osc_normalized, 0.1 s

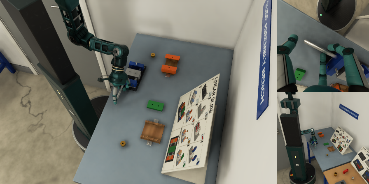R 68 -253 35, -1 -1 -100, 90 44 -1, 66, tips 0 -83 152, 21 12 153, -14 8 152. Base. Camera -325 -876 1128, 34 42 -84, 70 -71 -6

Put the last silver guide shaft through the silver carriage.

[0.000, 0.000, 0.000, 0.000, 0.000, 0.000, 0.12, 0.000, 0.000, 0.000, 0.000, 0.000, 0.000, 0.000, 0.000, 0.000, 0.000, 0.000, 0.000]
